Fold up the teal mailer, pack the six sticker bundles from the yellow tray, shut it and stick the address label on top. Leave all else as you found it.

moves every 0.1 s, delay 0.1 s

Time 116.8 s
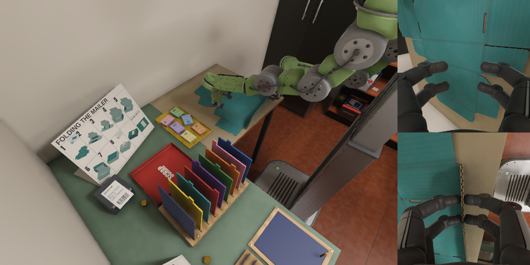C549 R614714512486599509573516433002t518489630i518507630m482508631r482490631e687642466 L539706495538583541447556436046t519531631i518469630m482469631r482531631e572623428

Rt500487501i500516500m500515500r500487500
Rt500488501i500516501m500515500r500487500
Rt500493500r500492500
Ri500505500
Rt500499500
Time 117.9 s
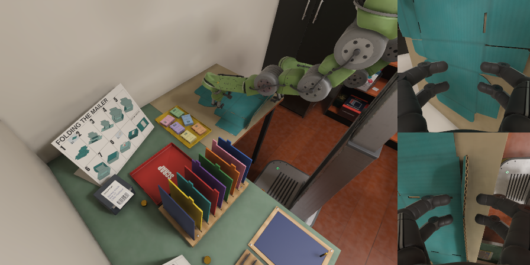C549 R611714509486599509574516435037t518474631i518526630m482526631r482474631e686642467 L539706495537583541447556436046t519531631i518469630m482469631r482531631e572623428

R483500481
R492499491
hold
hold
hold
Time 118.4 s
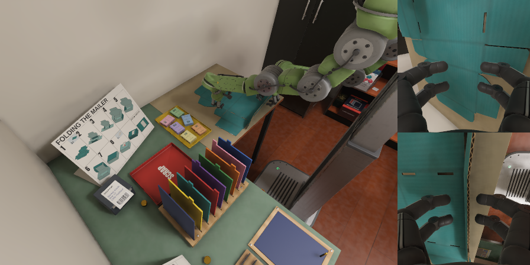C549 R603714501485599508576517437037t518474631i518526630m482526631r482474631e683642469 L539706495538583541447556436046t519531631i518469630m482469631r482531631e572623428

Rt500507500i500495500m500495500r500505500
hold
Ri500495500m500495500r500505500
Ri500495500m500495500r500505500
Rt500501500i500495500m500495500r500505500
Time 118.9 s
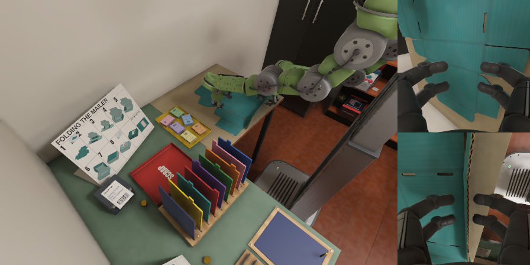C549 R603714501485598508576517437026t518480631i518522630m482521631r482479631e684642469 L539706495538583541447556436046t519531631i518469630m482469631r482531631e572623428

Rt500502500i500495500m500495500r500505500
Rt500503500i500495500m500495500r500505500
Rt500504500i500495500m500495500r500505500
Rt500504500i500495500m500495500r500505500
Rt500504500i500495500m500495500r500505500
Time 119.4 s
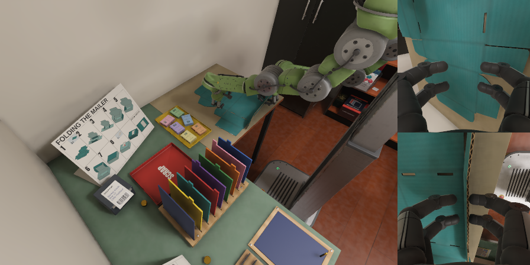C549 R603714501485598508576517437015t518484631i518514630m482514631r482486631e684642469 L539706495538583541447556436046t519531631i518469630m482469631r482531631e572623428

Rt500504500i500495500m500495500r500505500
Rt500504499i500495500m500495499r500505499
Rt500505499i500495500m500494499r500505499
Rt500505500i500495500m500499500r500501500
Rt500504500i500501500
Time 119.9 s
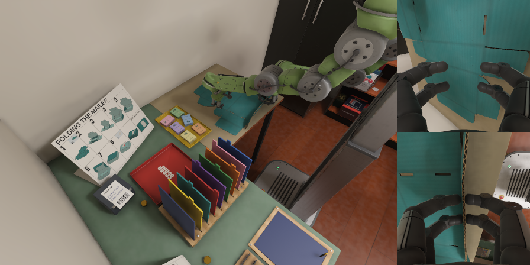C549 R603714501485598508576517437002t518490631i518508631m482508631r482492631e684642469 L539706495538583541447556436046t519531631i518469630m482469631r482531631e572623428

Rt500502498i500494496m500494496r500506496
Rt500508493i500484489m500483489r500516489
Rt500513489i500476481m500476481r500523482
R506499505t500514489i500476481m500476481r500524481
R515499515500502500500
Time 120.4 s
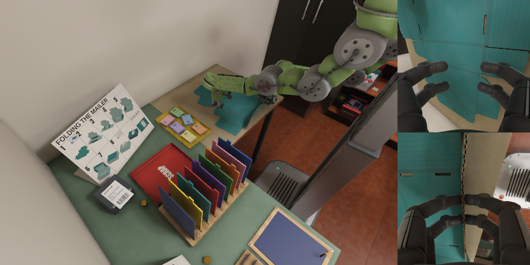C549 R603714501485598508576517437000t518492630i518506630m482507630r482492630e684642469 L539706495538583541447556436046t519531631i518469630m482469631r482531631e572623428

R521499521500503500500
R522500523500504500500
R518500518
hold
R502500502
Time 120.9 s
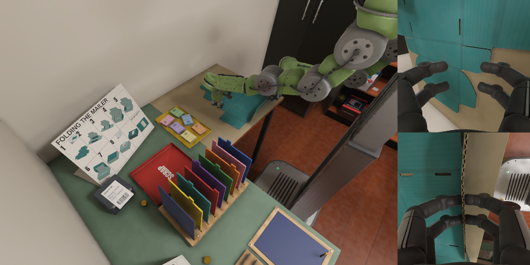C549 R613714511485599508573517434000t518493630i518506630m482507630r482492630e687642466 L539706495538583541447556436046t519531631i518469630m482469631r482531631e572623428

hold
R501499499500501500500
hold
hold
R501499501498500502500 L500508500
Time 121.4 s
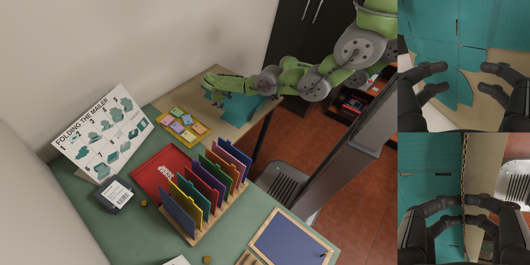C549 R613714512485599508573517433000t518493630i518506630m482507630r482492630e687642466 L539706495538583541447556436046t519531631i518469630m482469631r482531631e572623428

R502497502495500504500 L498516501500499500500
R502496502494500504500 L498517501
R502497502495500504500 L500515500
R502498502496500504500 L501510500
R503498501497500503500 L503504502
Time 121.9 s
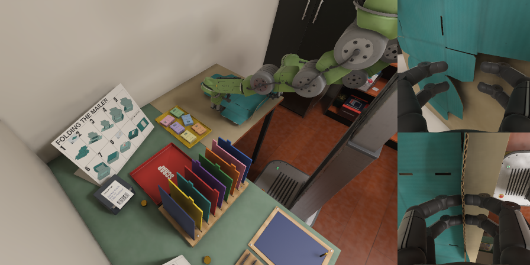C549 R613713513480598501572516432000t518493630i518506630m482507630r482492630e686642465 L539713495538583541447556436046t519531631i518469630m482469631r482531631e568624431

L509499509
Re499499500 L515495517500499502500e516511502
L518488521499497508500e534522493
Re499503501 L522481521498495513500
R500500499500500500500 L525479523499494514500
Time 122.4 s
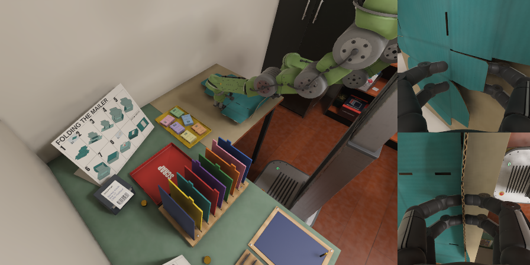C549 R614713513478598499572516432000t518493630i518506630m482507631r482492630e686641465 L544712502532585541446552434046t519531631i518469630m482469631r482531631e576629431

R500501498501500499500 L528485526500495513500
R499503497503500497500 L529497529498496512500
R496502497504499497500 L530510530495497512500t500497499
R496502496505499496500 L524519527491499511500t500496499
R496502496505498496500 L519524522489499510500t500494499
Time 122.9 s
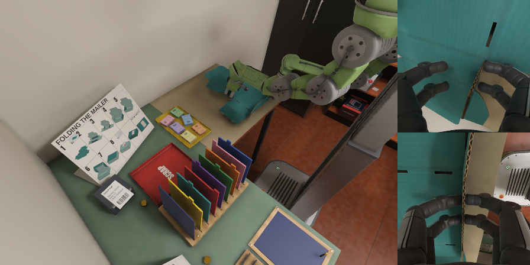C549 R614714513482598504571516431000t518493630i518508630m482505631r482490631e686642465 L558709516506592538440534427050t519535632i518469630m482469631r482532631e592633432

R498501497503498498500r500527478 L512522514491500509500t500498500i500502499m500503499r500498499
Rr500527480 L508518507493500507500t500497500i500506499m500506499r500494499
L504510503t500496498m500506498r500493498
L502502500499500501500t500497499i500503499m500502499r500496499
R501500498501498499500 Lt500499500i500499500m500499500r500499500
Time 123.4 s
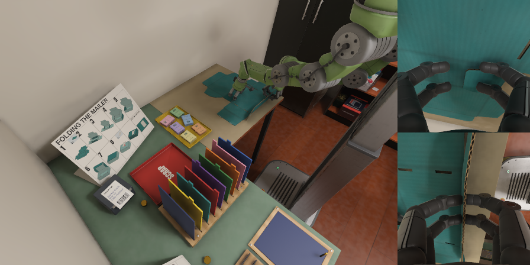C549 R613714512485598508571517432000t518493630i518507631m482505631r482491631e686642466 L564719524493597523438514423039t519529630i518474629m482474629r482527629e594628446

L499498498t500501501m500497501r500502501
L498489497502500499500i500497501
L496478494503500498500r500503501
L494468491502500498500m500498501
L493462490i500499500
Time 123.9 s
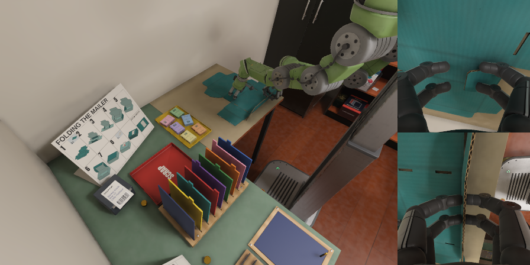C549 R613714512485598508572517432000t518493630i518507631m482505631r482491631e687643466 L563715522494597525438516423042t519530631i518472630m482472630r482528630e595629442

L492464490i500499500m500499500
Rt500513490r500527479 L493472491t500501500i500498501m500498500r500502501
L496484494r500502500
hold
Li500499500
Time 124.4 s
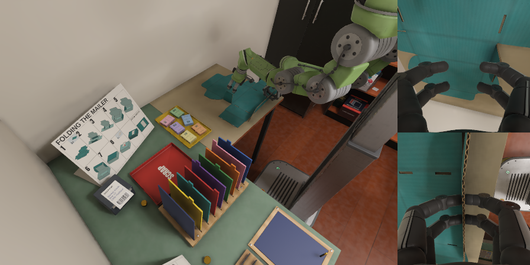C549 R613714512485599508572517433000t518493630i518506631m482506631r482492631e687643466 L560699518495596526438517424045t519530631i518470631m482470630r482530631e595628435

hold
hold
hold
hold
L499499499
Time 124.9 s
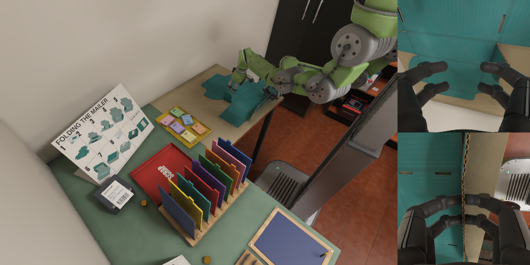C549 R613714512485599508572517433000t518493630i518506631m482506631r482492631e687643466 L560699518495597525438517424046t519531631i518469631m482469630r482531630e595628436

hold
hold
hold
R494499504 L504500486499501498500t500494500i500505500m500505500r500495500
R488499509 L508501471497502496500i500511500m500510500r500490500
R486499511 L512502456495503493500t500495500m500510500r500490500
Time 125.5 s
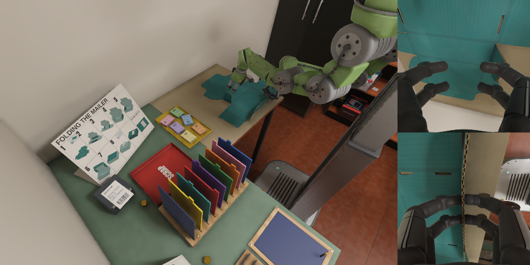C549 R612714513485599508572517433000t518492630i518506631m482506630r482492631e685643467 L560699516496597525438517424044t519530631i518470631m482470630r482530630e596628434

R486499510 L514502446494503491500t500497500i500505500m500505500r500495500
R486499510 L516503438493503490500i500503500m500503500r500497500
R486499511 L517504435493504489500t500498500
R486499512 L517504435492504489500t500497500
R487499511 L517506439493503490500t500499499i500503499m500503499r500498499
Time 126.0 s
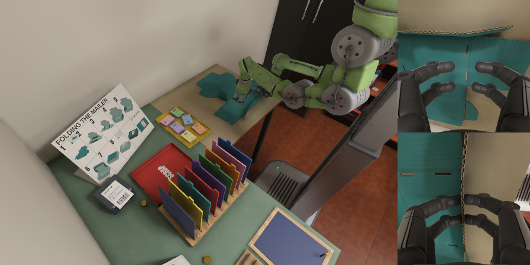C549 R604714519485599508573516433000t518492630i518506631m482506630r482492631e677643472 L567700486513598515436520425028t519523631i518480631m482479630r482521630e602632415

R492500506 L513518453497502496500t500496498i500507497m500508497r500492497
L509530469503500503500t500499500i500501500m500501500r500499500
L506534484506498507500t500499501i500497501m500498501r500502501
L503530495507498508500m500496502r500504502
L501519499505499506500
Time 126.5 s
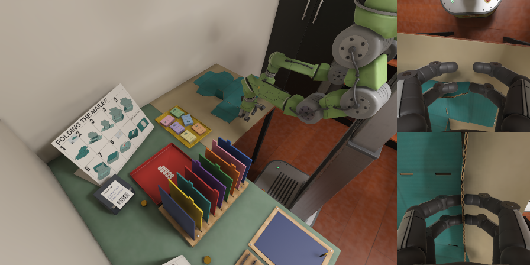C549 R600714522485599508573516433000t518492630i518506631m482506630r482492631e673643475 L573711465515598514436521426022t519520630i518482630m482483630r482518630e611636400

Li500499500
hold
hold
hold
hold
L488499497500499500500
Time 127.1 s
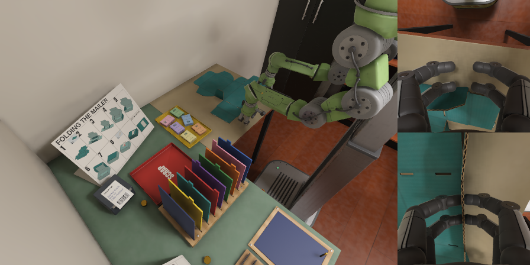C549 R600714522485599508573517433000t518492630i518506631m482506630r482492631e673643475 L573716465510598519435521427024t519520631i518480631m482481631r482520631e613638397

L475499495500498500500
L471499501500498500500
L472500511
R501499500 L475499522
L480499530
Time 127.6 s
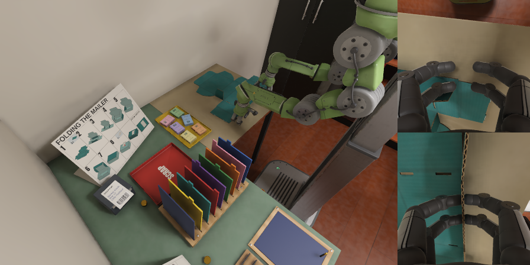C549 R600714522485599508573517433000t518492630i518506631m482506630r482492631e673643475 L562716466510598519437521425024t519520631i518480631m482480631r482520631e607638403

L489499535
L497499537499500500500m500499500
L503499536498500499500
L507498535498500497500
L515499528498501497500
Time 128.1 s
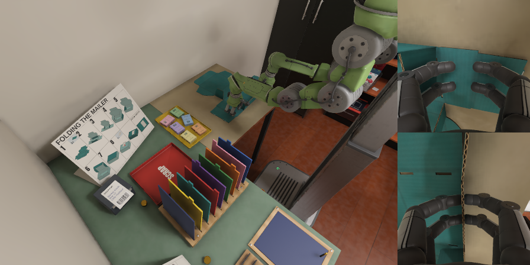C549 R600714522485599508572517433000t518492630i518506631m482506630r482492631e673643475 L556716485511598517437520425024t519520631i518480631m482480631r482520631e596635419

L522499519498501498500
L523500508
L518499501500500499500
L507499498m500501500
L493498496501500500500
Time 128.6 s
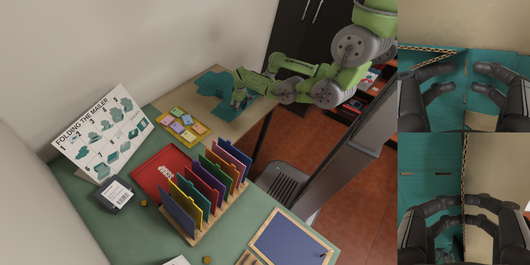C549 R601714522485599508573517433000t518492630i518506631m482506630r482492631e673643475 L566716494515598514437520425024t519520631i518480630m482479631r482520631e596633425

L478499487502499502500
L469500477502499503500
L477500469503499503500
L490499467502499503500
L499499478501500502500
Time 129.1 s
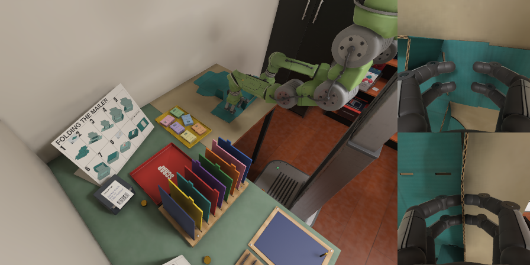C549 R600714522485599508573517433000t518492630i518506631m482506630r482492631e673643475 L555716483512598518438521425024t519520631i518480630m482480631r482520631e597636416

L501499492
hold
hold
hold
hold
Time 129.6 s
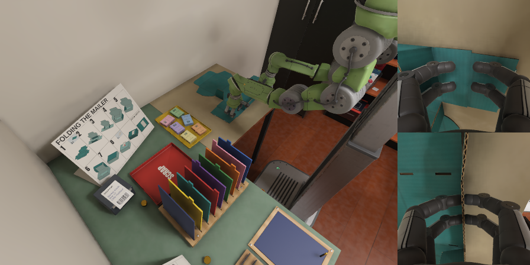C549 R600714522485599508573517433000t518492630i518506631m482506630r482492631e673643475 L555716480511598518437521425024t519520631i518480630m482480631r482520631e597636415

L491492496502500497500t500505500i500494500m500494500r500506500
L480484493505501493500t500511501i500489500m500489500r500511500
L470476492507501490500
L465475491509501488500
L468484488510501487500
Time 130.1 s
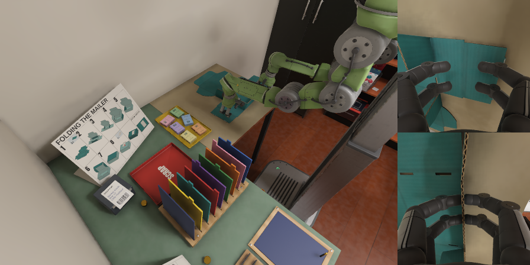C549 R601714522485599508573517433000t518492630i518506631m482506630r482492631e673643475 L545708478522594526440534428044t519530632i518470631m482471631r482529631e587632416

L477496487510501489500t500500499
L488499491506501494500
L497499496502500498500
hold
hold
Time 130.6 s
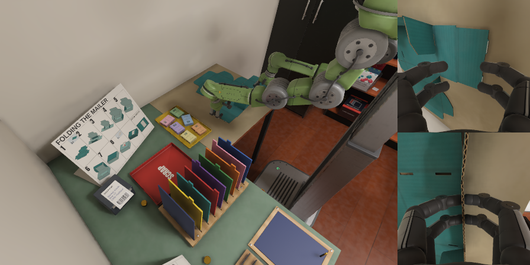C549 R600714522485599508573517433000t518492630i518506631m482506630r482492631e673643475 L536706473535586537444550434046t519531631i518469631m482469631r482531631e579630416

Rm499477482r499526478 L502499500
hold
R501499500499500501500 L500504500501500500500
R502498501497500503500 L499511499502501499500
R502497502495500504500 L499515498503500497500
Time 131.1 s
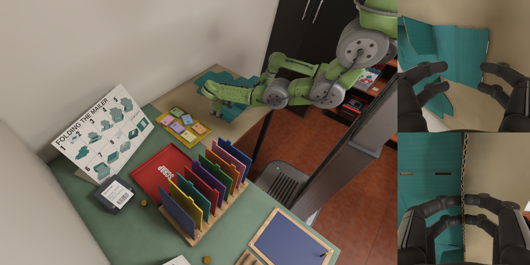C549 R601714522485599508573517433000t518492630i518506631m482506631r482492631e673643475 L537707474534586537444550434046t519531631i518469631m482469631r482531631e579630416

R503497502495500504500 L499515498503500497500
R503497502495500504500 L500512499503500498500
R503498501496500504500 L501507499
R502498501 L505503503
L511499511
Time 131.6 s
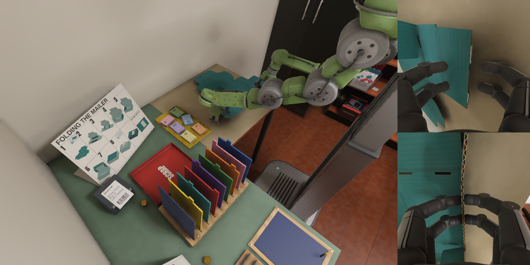C549 R601713523478598500572516432000t518492630i518506630m482506631r482492631e674643475 L536714473539583541446556437046t519531631i518469631m482469631r482531631e574631417

R501500500499500501500 L515492517499500501500
L515483517498500502500
L515473516497500503500
L516465517495500504500
R500501499500500500500 L519464521495500504500
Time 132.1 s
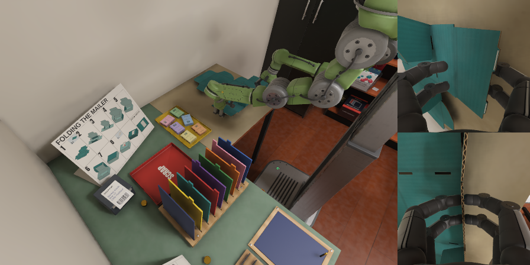C549 R601713523477597499571516432000t518492630i518506630m482506631r482492631e674643475 L543707481536585538445552435046t519531631i518469631m482469631r482531631e581631418

R500502498502500498500 L523467526496500503500
R499502497503500497500 L526474530
R498502497504500497500 L529482533498501501500t499500499
R498502497504500497500 L530490534
R499502497504500496500 L529497533499500501500
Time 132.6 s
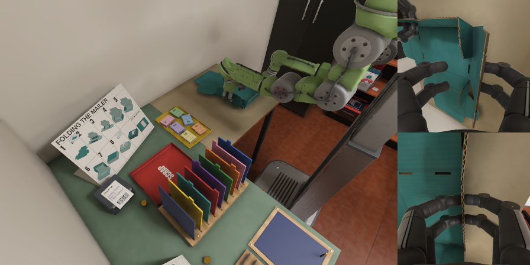C549 R601714523481598504572516432000t518492630i518506630m482506631r482492631e674643475 L555692496531590532442544431046t519531631i518469631m482469631r482531631e589627423

R500501497504499497500 L527503530499500501500t500499500
R500500498 L524508526499500501500
L517508517499500501500
L507502506499500502500t500498500
L493494491498500503500r500497500
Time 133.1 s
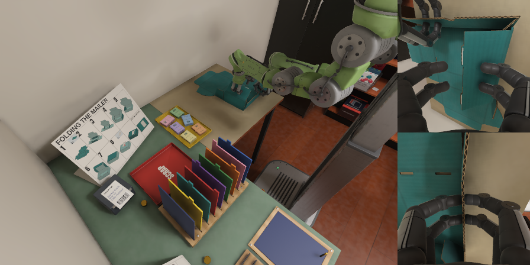C549 R601714522485598508572517433000t518493630i518506631m482506631r482492631e673643474 L568694511529591529441540430046t518531630i518469631m482469631r482533631e592625431

L480484476497500503500t501499500
L480476475493500505500r500499500
L490470487489500509500
L498474497489500509500e503489510
L501487500
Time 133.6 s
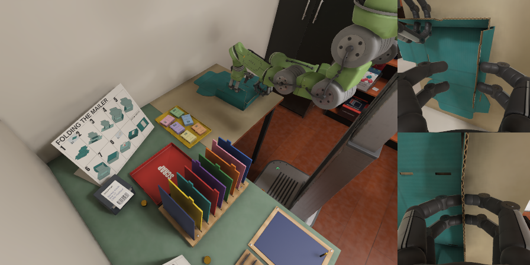C549 R600714522484598508572517433000t518492630i518506631m482506631r482492631e673643474 L562684504519596519438527427046t519530630i518469631m482469631r482530631e592622430

L501497499498500501500t500501500
R500499500501500499500 L500499499
R500499499
hold
R501500499500500500500t500507495i499487491m499487492r500515490 L500499498t499495500i500505500m500505500r500496500
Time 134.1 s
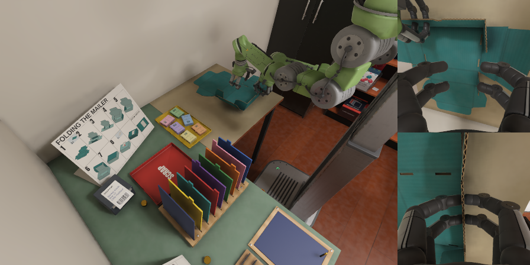C549 R600714522485598509573517434000t518492630i518506631m482506631r482492631e673644474 L562681504515598514437520425046t519531630i518469631m482469631r482530631e593621431

Rt500499500i500499500m500499500r500501500 Lt499494499i500507498m500507498r500493498
Ri500501500m500501500r500499500 Lt500497500i500502500m500502500r500498500
Rt500498500i500502500m500502500 Lt500498500i500504499m500505499r500496499
Rt500498500i500502500m500502500r500498500 Lt500493497i500512495m500512495r500488495
Rt500497500i500502500m500502500r500498500 Lt500501500i500502500m500502500r500498500
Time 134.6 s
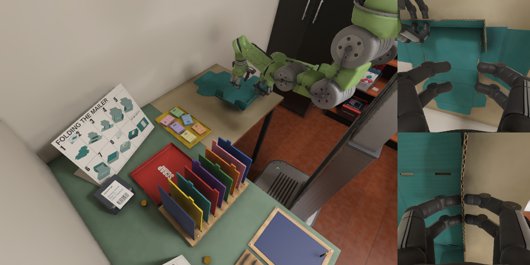C549 R601714522485598508573517433002t518490630i518508631m482508631r482491631e673644474 L562681504516598514437520425035t518526630i518475630m482476630r482525630e593621431

Rt500492500i500510500m500510500r500491500 Lt500502501i500497502m500496502r500504502
Rt500488500i500514499m500514499r500487499 Lr500507503
Rt500484500i500518499m500517499r500484499
Rt500486501i500515500m500515500r500486500
Rt500492501 Li500499500
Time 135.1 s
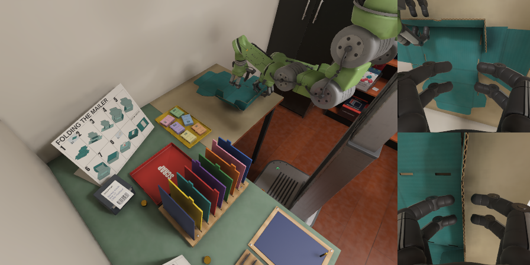C549 R601715522485599508573517433028t518477631i518521630m482521630r482478630e673644474 L562681504516598514437520425035t518526630i518475630m482475631r482525630e593621431

hold
hold
Rt500500499
R500492499 L503500498500506502500
R501478499 L507500495500515505500
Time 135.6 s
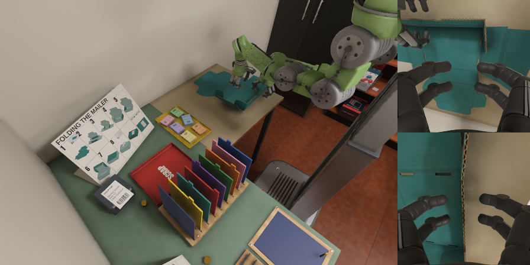C549 R601714522485599508573517433046t518469631i518531631m482531631r482469631e673644474 L562681504515598514436520426036t518526630i518474630m482474631r482526630e593621431

R500471507498505500500 L510500493500524508500
R497471520494513501500 L512501491501530510500
R493478533489521502500 L513502491501532511500
R490488544486527502500 L513502491500533511500
R490495549485530502500 L514505492499534511500
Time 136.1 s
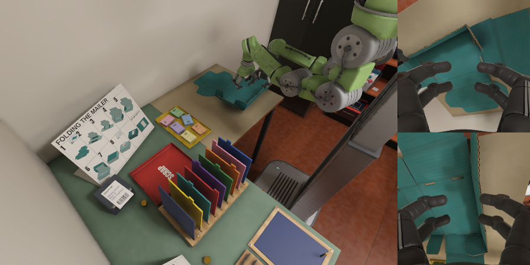C549 R598701532484599501554509417046t518469630i518531631m482531631r482469631e667640480 L566682499504599510406507468036t518526630i518474630m482474631r482526630e598625427

R490496550485532503500 L516510492499534510500
R493496543484532502500 L519515492498533510500
R498497532483530501500 L521519493498533510500
R502499522482529500500 L523523493497534509500
R506502512481528498500 L522525493497534509500
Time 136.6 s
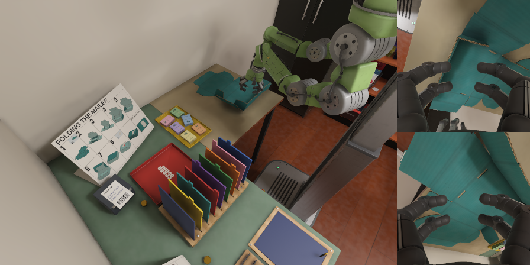C549 R594700554476595480499479402046t518469630i518531631m482531631r482469631e653631504 L573690496490599508406488531036t518526630i518474630m482474631r482526630e606632420

R508503505480528497500 L517529495498527508500
R509503502480528497500 L508533498499516505500
R509503502481526497500 L500534500500508502500
R508503502483522497500 L496531502
R505502501488515498500 L496522502
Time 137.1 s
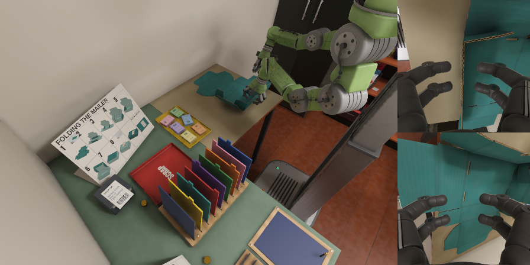C549 R597702557465585461451448430046t518469630i518531631m482531631r482469631e653624518 L578707496483598509425481563036t518526630i518474630m482474631r482526630e609638417

R503500499495507500500 L498510500
hold
hold
hold
hold
